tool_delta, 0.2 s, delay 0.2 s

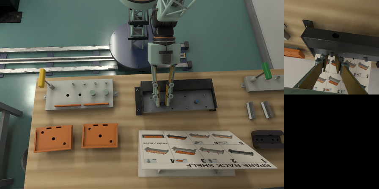R 135 784 244, 5 62 -78, 100 0 6, 30. Base. Camera 871, 6 94 32, 100 -6 0

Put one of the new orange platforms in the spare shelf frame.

R481499486500506499507 B500500500
